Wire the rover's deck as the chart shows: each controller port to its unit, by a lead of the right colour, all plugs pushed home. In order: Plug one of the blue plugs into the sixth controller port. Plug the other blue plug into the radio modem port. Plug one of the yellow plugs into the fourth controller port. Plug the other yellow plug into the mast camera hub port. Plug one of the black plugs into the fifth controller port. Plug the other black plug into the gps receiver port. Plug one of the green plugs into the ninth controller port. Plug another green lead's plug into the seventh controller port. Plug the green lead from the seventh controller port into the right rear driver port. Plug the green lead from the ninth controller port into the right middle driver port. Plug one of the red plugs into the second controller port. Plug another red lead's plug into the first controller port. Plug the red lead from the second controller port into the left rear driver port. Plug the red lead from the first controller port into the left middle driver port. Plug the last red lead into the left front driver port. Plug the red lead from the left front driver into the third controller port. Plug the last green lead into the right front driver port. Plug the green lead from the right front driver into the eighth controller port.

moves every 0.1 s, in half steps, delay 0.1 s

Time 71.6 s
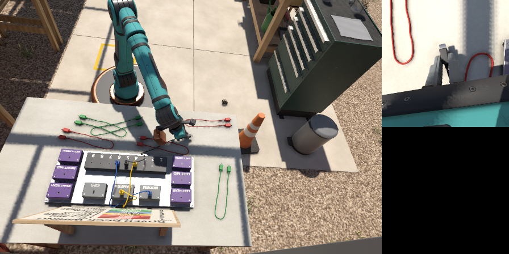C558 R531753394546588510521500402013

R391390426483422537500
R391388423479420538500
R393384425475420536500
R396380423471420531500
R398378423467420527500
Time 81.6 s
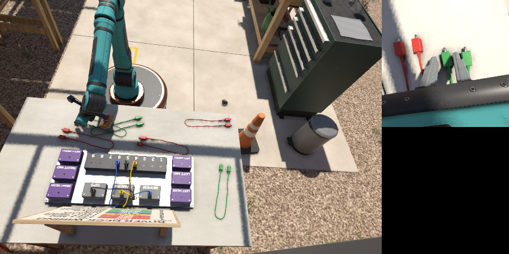C558 R395757406448585507513500599029

hold
R498498501500500500471
hold
hold
hold
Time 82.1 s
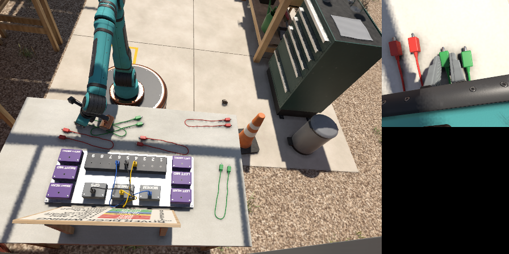C558 R395759406448585507513500599016

hold
R501498502
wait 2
R503476497499502496500
R509454492497508487500
R523426474492520468500
R536412455488530448500
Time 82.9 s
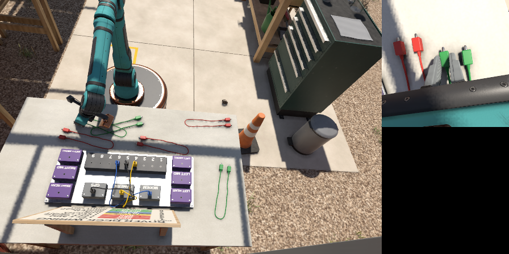C558 R396755406451587507515500599016

R546400437482538437500
R553396426477540431500
R554394420473542432500
R554398415467542431500
R552410409464542434500
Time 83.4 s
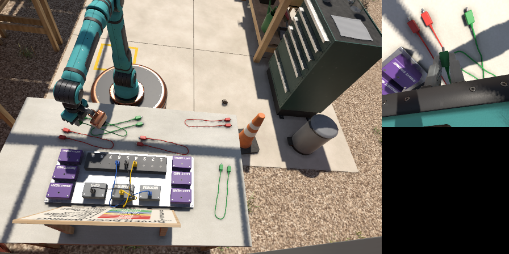C558 R405738394490599504539501592016

R553424400458542436500
R555446391455542439500
R558464381451542440500
R558490378446542443500
R552514380444542447500
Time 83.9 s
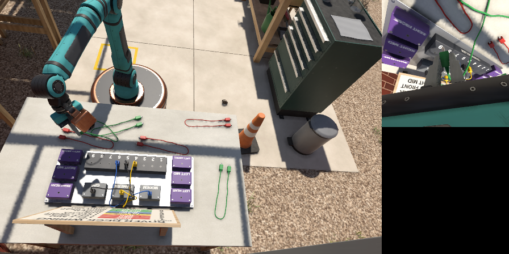C558 R416723373531591474564500577016

R540542400444542453500
R526564422443540459500
R512576449453534468500
R506578469465526479500
R503566485480516488500
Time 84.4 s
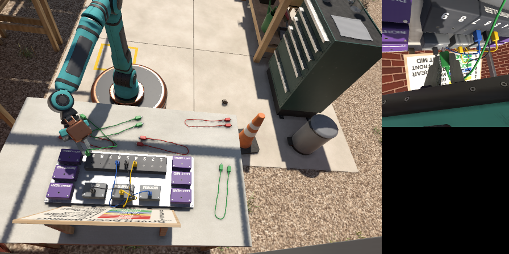C558 R425733352544558431584500554016

R505548493
R503526497496504498500
R503512500
R501504502
hold
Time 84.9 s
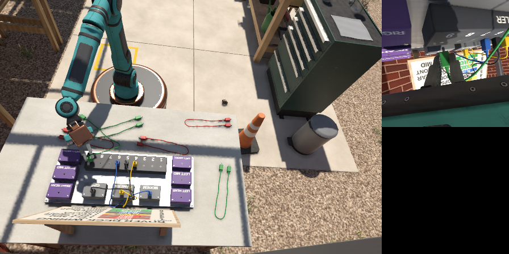C558 R425741350542552425587501550016

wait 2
R500500500
R502502499
R500506497
R502506499
R500508500
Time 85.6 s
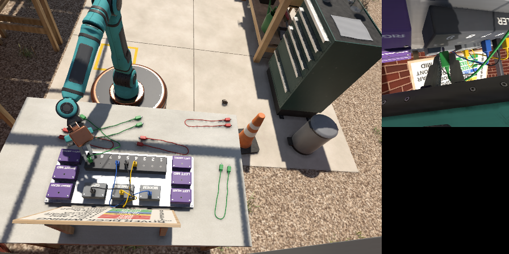C558 R425742350542552426587501550016

R501508502
R501510502
R501510502
R502512499
R502514499
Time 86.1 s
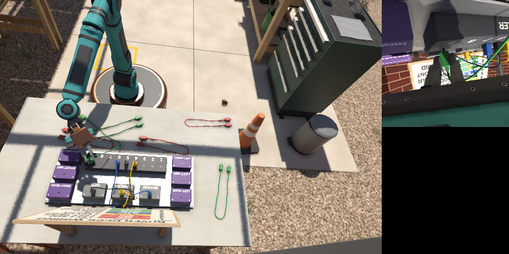C558 R425744350542552425587501550016

R503516497
R503518497
R503518497
hold
hold
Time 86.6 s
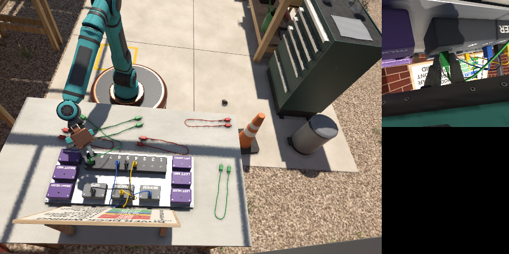C558 R425746350542551425587501550016

R502506499
R500502500503500500515
R500500500501500502508
hold
hold
R499492506500500500500
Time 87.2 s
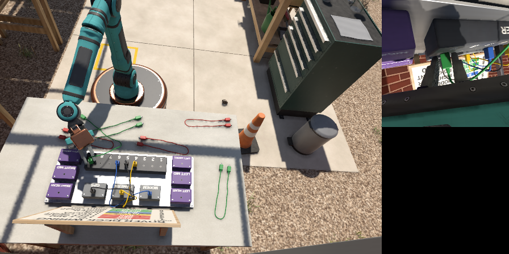C558 R425746349542552426587501550024

R496482514
R487464526502502499500
R479440540508508504500
R473424546515518509500
R473422543524528511500
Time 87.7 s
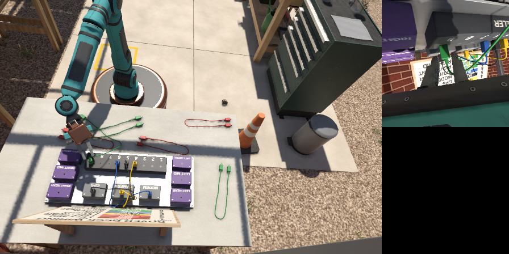C558 R423740354540554426588500548024

R475428536531536513504
R487444534536540512500
R498456538539542512500
R513470551542546510500
R528484563546550509500
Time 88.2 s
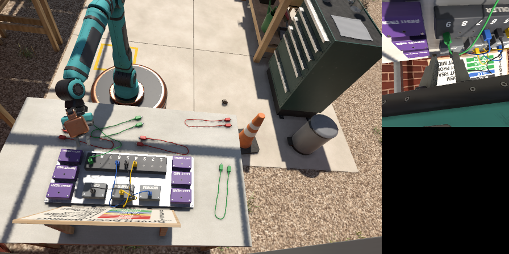C558 R420729361520571432596499528028

R539494574551554505500
R551502588555558501500
R558510597557562497500
R569518604561562492500
R574522607561562486500
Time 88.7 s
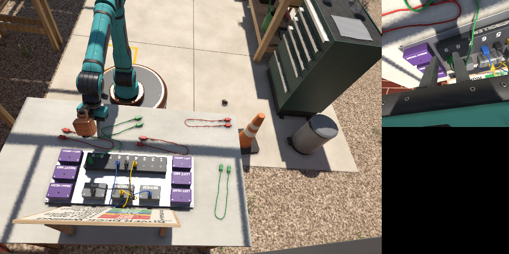C558 R429728377495592462599499485028

R580526608560562479500
R586526608557562475500
R590522607554562469500
R596522605552562463504
R596522602548562458500
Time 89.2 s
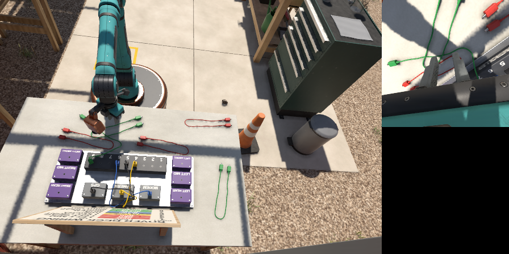C558 R446733399502600502582500443031

R591532596546562455500
R581544586540562452500
R565556571533556452500
R543564550524544460500
R527556530516530472503
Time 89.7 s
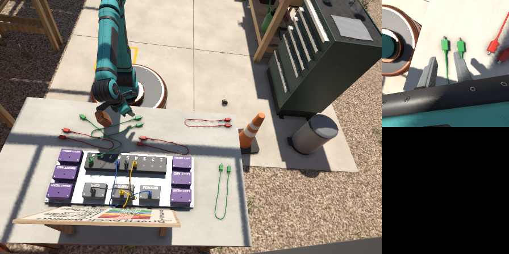C558 R462742416537590522551500414032

R511538514
R505516506502506493497
hold
hold
hold
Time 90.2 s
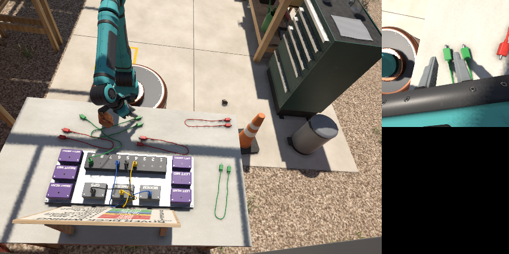C558 R464748419548585523543500410030

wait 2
R511520501500500500503
R518540500500498500500
R521558501502498499496
R514558501
R505542503
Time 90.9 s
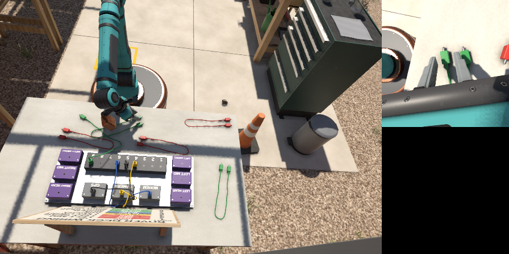C558 R467755419548585524544501410030

hold
hold
R500498503498500501471
hold
hold
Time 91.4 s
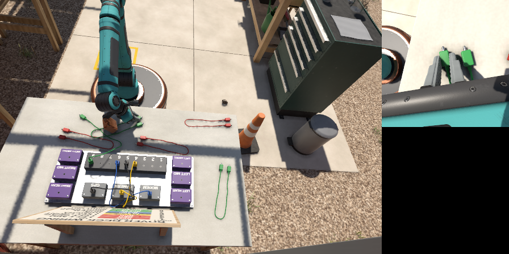C558 R467759419548585524544501410017

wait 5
R498498501
hold
hold
R492478496497496503500
R481458487495492509500
R457436466486480524500
R430426446479470538500
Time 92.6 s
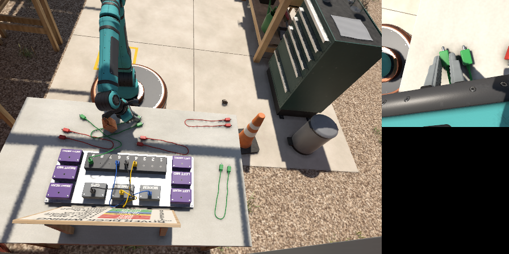C558 R466756418546586523545500411016

R407418426471460547500
R394410414464458550500
R391406408459456551500
R396404407455456549500
R399402404453454546500
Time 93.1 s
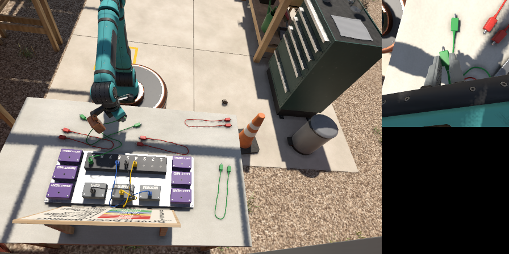C558 R449740404514598511566499425016

R404402401449454544500
R415410396444452543500
R434426391441452538500
R471452382437452533500
R509476374434452530500
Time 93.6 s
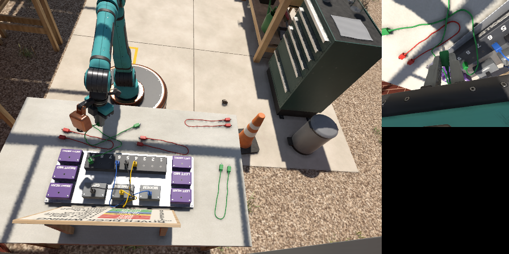C558 R431722383486596475587500451016

R549504370432452524500
R574530373431452520500
R578560393432452514500
R567582417434454510500
R545588448448464506500
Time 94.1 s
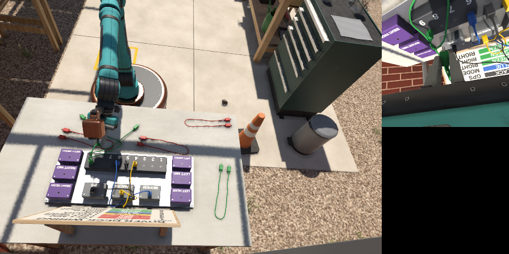C558 R439723357487571431598501482016

R528582472466474502500
R514564489483486498500
R507544496
R501524502
hold
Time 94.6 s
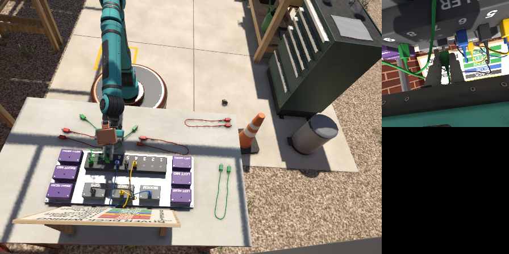C558 R445739350499552415600500499016

R500502503
hold
hold
hold
hold
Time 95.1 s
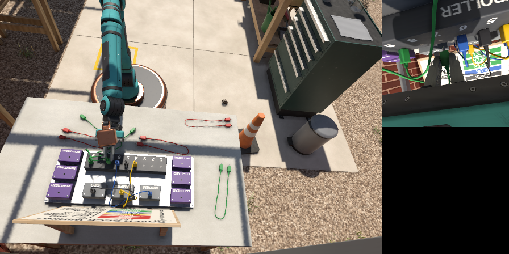C558 R445740350500552415600500500016

hold
hold
hold
hold
hold
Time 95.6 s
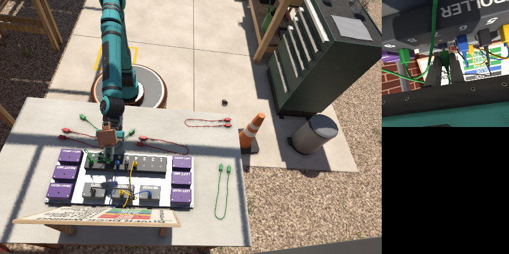C558 R445740350500552415600500500016

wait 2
R498500504
R497504505
R495508507
R495512504
R497512503
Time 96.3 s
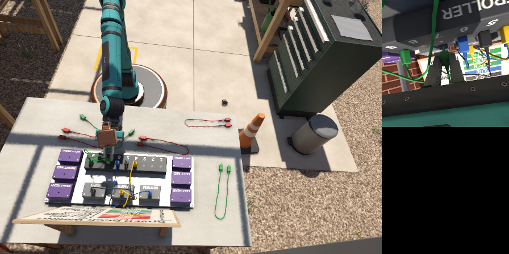C558 R445741350500552415600500500016

R500512500
R501510502
R500510503
R500512503
R500512503
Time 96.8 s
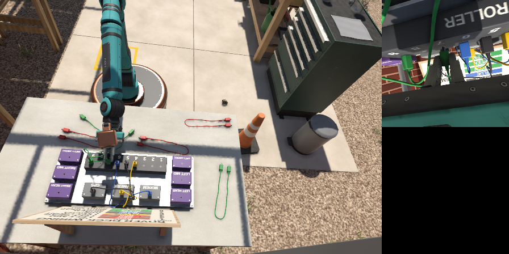C558 R444743350499552415600500500016

R500514503
R500518503
R498520501
hold
hold
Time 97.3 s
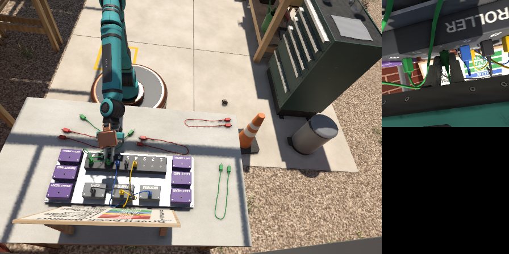C558 R444745350500551414600500500016

hold
R497506503
R497504503503500500515
R497502503503500500508
R499496506
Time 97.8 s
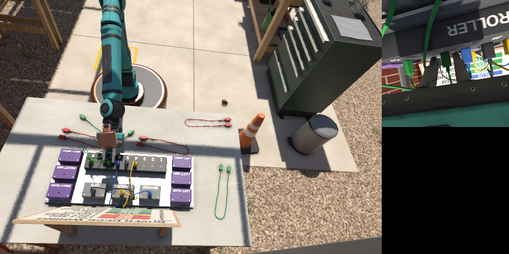C558 R444746350500551414600500500029

R501478517
R501460530501502502500
R498440538510508500500
R496432542522516498500
R495428545537526495504
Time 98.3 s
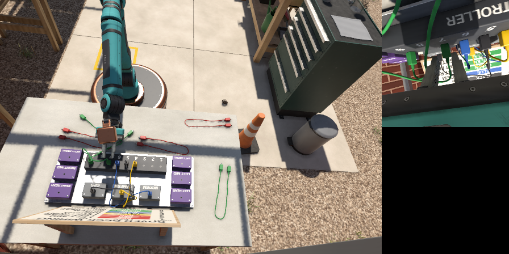C558 R444741354498553415600501499024

R499432550553536493500
R503442557565542488500
R511456564570546484500
R521478573570548479500
R532498580569550474500
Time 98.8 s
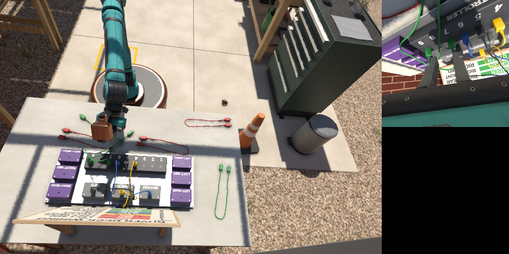C558 R444728365484583446596500472028

R539518586567550468500
R546530591566550464504
R547540593562550459500
R546544591560550456500
R542552587556548452500
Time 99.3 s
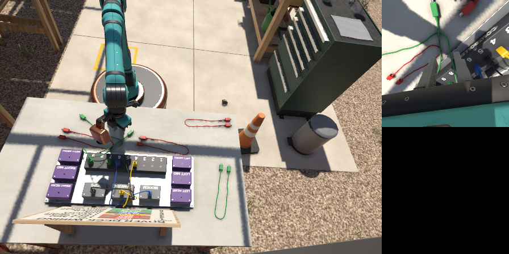C558 R453733383496600493580499440032

R539556579554548449500
R532562564543542452500
R522564546532534461503
R511552527521522475500
R506532513511512486495
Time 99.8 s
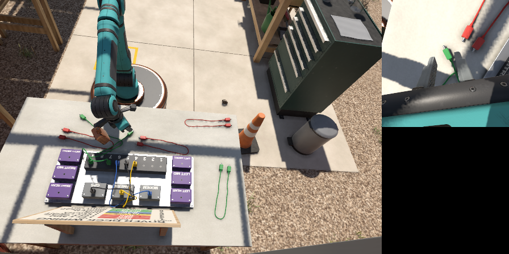C558 R460745396530593521559499419035

hold
R500500503502502499500
R497498503
hold
hold
hold
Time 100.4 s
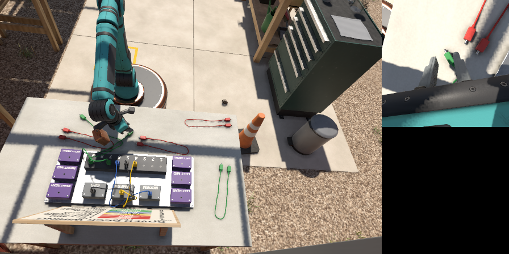C558 R460748397534591523556500417030

R500500500498500501505
R500510497494500508500
R501522494488498517500
R499536493483498524500
R498548491482496528500
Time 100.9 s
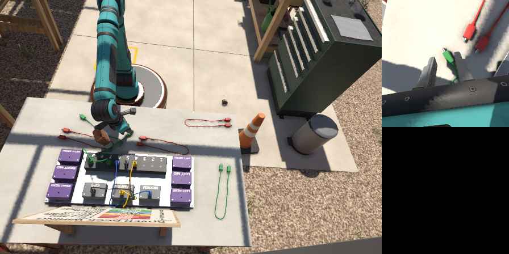C558 R460750396529594520556500417035

R498550494485498523500
R497544497489498514503
R497528500495500507500
R498512501497500503495
hold
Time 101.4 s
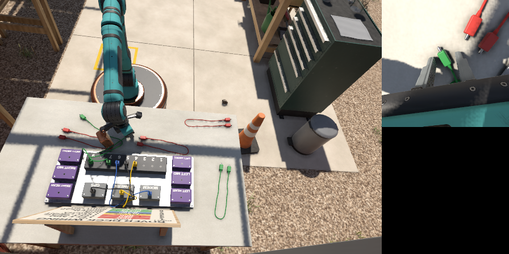C558 R460759395517598512557500418038

R500498503500500500468
hold
R498498501
hold
hold
hold
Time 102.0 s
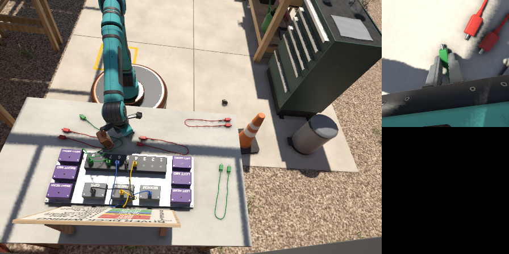C558 R460760395517598512557500418013

R495474497497496503500
R488450489495492507500
R473412467487478516500
R459390446481466524500
R445376426474456529500
R436372418470452530500
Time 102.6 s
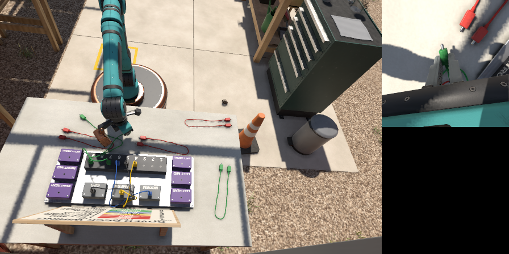C558 R457749391509599508565500424013

R431368415466450528500
R429364416465450526500
R429360413462450523500
R430358410461450522500
R432358411458450518500
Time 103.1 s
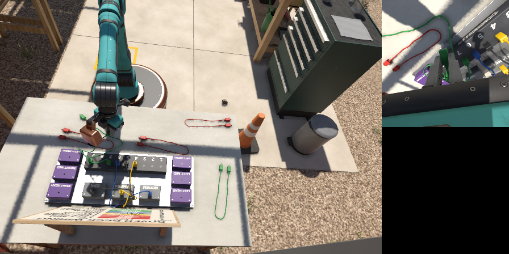C558 R444722373492599485587500451013

R435360414456450515500
R432374411450446512500
R429396403448442509500
R424442394444438504500
R422486391443436500500
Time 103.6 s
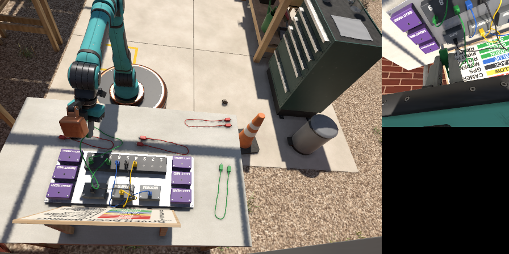C558 R430696354494588453599500487013

R424530397445440496500
R427558407448446493500
R431578415453452489500
R433590418456454487500
R436598421458454483500
